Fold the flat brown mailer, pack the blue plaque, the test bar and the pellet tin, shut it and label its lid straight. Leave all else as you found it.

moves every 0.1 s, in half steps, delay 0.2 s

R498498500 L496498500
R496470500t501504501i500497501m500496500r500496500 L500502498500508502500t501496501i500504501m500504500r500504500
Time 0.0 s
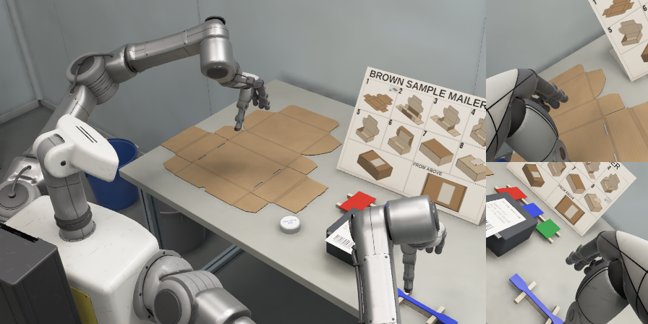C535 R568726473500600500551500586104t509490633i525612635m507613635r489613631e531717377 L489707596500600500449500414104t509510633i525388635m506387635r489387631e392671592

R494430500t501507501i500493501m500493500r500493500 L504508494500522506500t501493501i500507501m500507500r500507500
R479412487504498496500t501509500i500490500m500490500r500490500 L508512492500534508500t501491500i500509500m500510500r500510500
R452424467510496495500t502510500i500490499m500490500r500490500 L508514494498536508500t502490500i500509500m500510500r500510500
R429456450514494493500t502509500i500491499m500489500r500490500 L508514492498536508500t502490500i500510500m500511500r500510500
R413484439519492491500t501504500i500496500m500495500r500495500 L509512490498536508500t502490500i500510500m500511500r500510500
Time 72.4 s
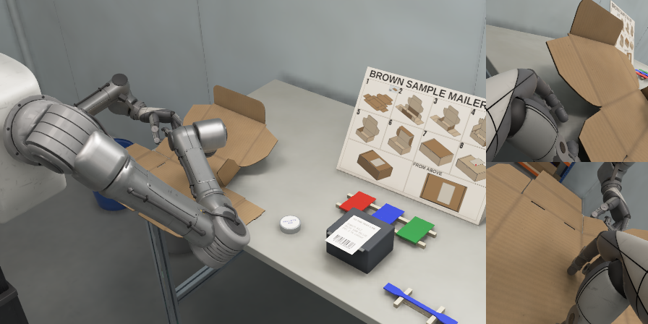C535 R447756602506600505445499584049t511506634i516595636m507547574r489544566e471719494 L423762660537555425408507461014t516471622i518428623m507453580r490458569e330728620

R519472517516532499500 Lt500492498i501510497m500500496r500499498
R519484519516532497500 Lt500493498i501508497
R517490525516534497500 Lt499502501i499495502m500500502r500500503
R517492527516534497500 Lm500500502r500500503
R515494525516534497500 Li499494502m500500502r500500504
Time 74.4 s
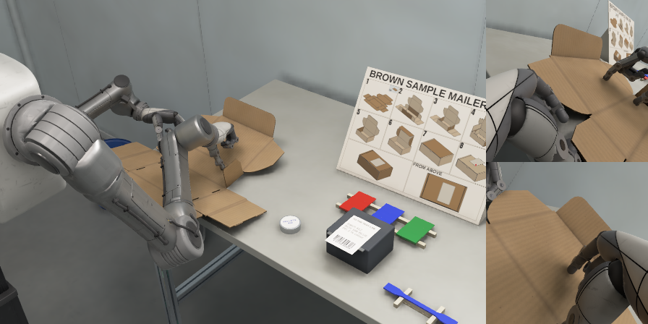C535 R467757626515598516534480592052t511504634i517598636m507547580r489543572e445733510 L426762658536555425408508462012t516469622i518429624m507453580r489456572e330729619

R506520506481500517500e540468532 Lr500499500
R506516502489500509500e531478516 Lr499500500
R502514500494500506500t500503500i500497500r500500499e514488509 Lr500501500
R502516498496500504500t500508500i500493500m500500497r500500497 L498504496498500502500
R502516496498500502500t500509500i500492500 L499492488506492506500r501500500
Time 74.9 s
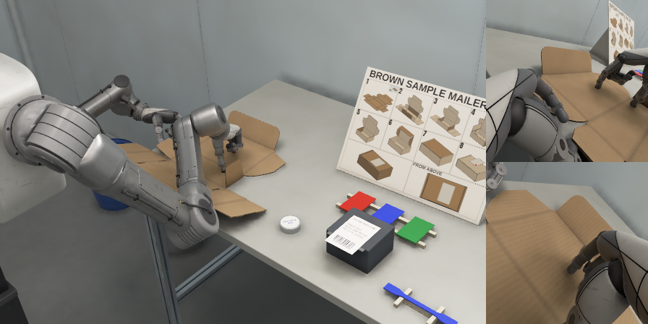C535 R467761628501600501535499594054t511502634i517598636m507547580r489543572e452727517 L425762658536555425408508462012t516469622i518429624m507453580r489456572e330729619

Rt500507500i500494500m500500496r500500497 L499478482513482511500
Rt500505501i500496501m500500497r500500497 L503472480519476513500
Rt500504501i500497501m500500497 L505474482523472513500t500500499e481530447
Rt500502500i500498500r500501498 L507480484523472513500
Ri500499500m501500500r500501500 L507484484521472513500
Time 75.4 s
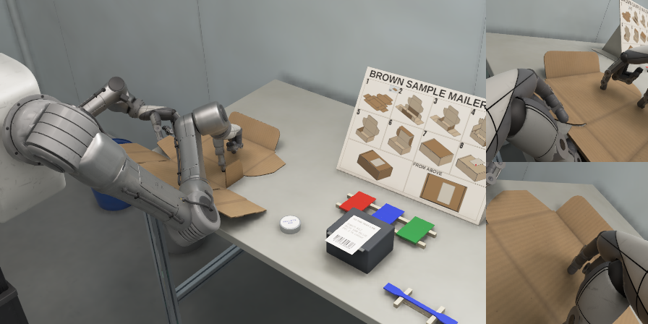C535 R467761628500600500535500594052t511504634i516597635m507547575r489543567e453726518 L426759655540566437413506451011t516469622i518429624m507453580r490456572e325733613

Rt500501500m500500502r500501501 L507486486521472515500t500501500
Rr500500502 L509486486521472517500e502516464
Rt500501500m500500502r500500502 L511486485521474519500t500501501e501508480
Ri500499500m500500502r500499502 L515488483523476521500e502504492
L519490481525484525500e510496507
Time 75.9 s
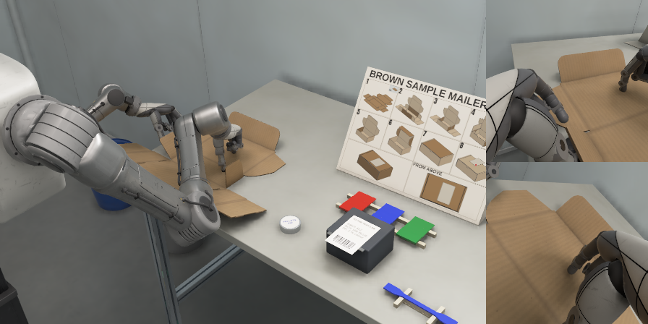C535 R467761628500600500535500594052t511504634i516598635m507547576r489544567e453726518 L427755653543581462427507432012t517469621i518429624m507453580r490456572e324739600

Rr500500501 L525492477527492527500e523494513
Rm500500501r500500501 L534494470525496527500e531490518
Ri500500501 L542498462521498523500e535490520
Rt500500501 L546510458517500519500e533490516
L544526458511500513500e525490517
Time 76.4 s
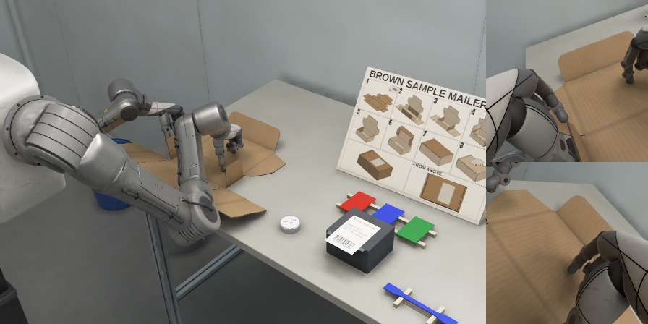C535 R467761628500600500535500594052t511504633i516598635m507547578r489544570e453726518 L434754647526596486433507426012t516470622i518429624m507453580r490456572e329738602

L536542466t500499500e516496505
R500516496t500501500i500499500 L525546475e511502491
Rt500505500i500495500m500500499r500500499 L515532485500500500500e507504486
Rt500507500i500493500m500500497r500500497
Rt500506500i500494500 L500504498
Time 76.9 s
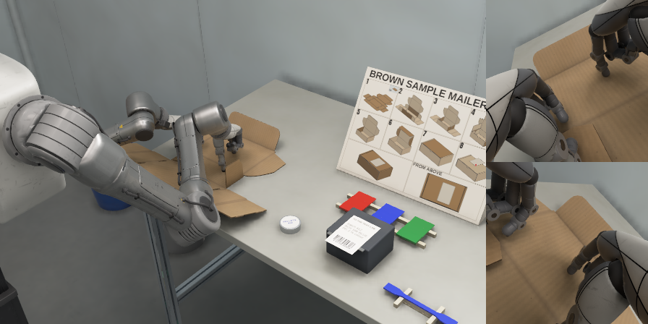C535 R467761628500600500535500594051t511504634i516597636m507547579r489543570e453726518 L441762640520598491432507427011t516469622i518429624m507453580r490456572e332737602

Rt500504500i500496500m500500497r500500497 L498500500
Rt500503500i500497500m500500497r500501498 L489482509t500501501
Rt500502500i500498500m500500499r500501499 L479462519
Rm500500501r500500501 L473448525498500498500t500501501
Rt500501500i500499500m500500502r500500502 L471448524496500496500t500501501
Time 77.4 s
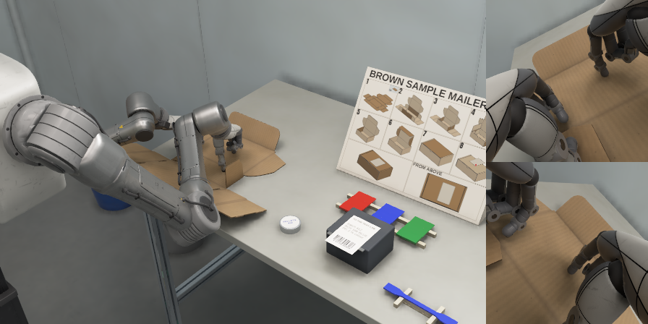C535 R467761628500600500535500594052t511504634i516598635m507547574r489544565e453726518 L440759642520598491433507426011t517469622i518429624m507453580r490456572e332737603

Ri500499501m500500502r500500502 L471448526494500494500t500501500
Rm500500502r500500502 L473446523492500494500t500500499
Rm500500502 L481442515494502494500
Rm500500502r500500502 L489442509
L496462504498500500500
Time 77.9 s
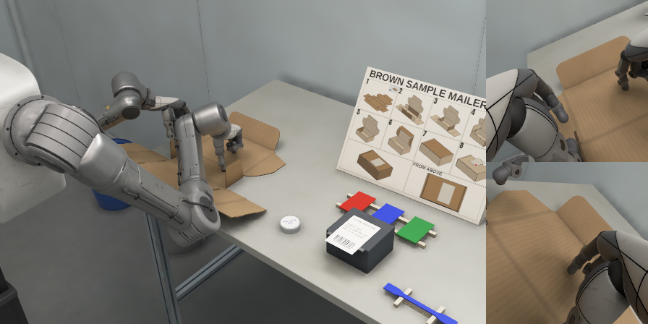C535 R467761628500600500535500594052t511504634i516598635m507547577r489544568e453726518 L433746647525596487433507426012t516469622i518429624m507453580r490456572e328735608

Ri500501500 L498484502
Rt500500501 L500498500
Rm500500501
hold
hold
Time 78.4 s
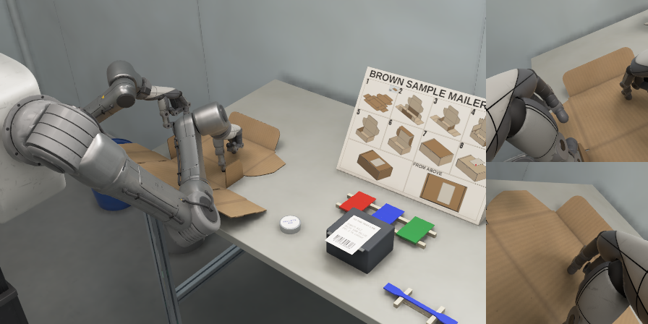C535 R467761628500600500535500594051t511505634i516598636m507547578r489544570e453726518 L432740648525596486433507426012t516469622i518429624m507453580r490456572e328733611

Rt500503499i500497500m500500499
Rt500505500i500495501m500500497r500500498 L502502498
Rt500505500m500500496r500500497
Rt500504500i500496500r500500497
Rt500503500i500498500m500500498
Rt500502500
R500512496t500501500i500499500m500500501r500500501 L500494500e496492506
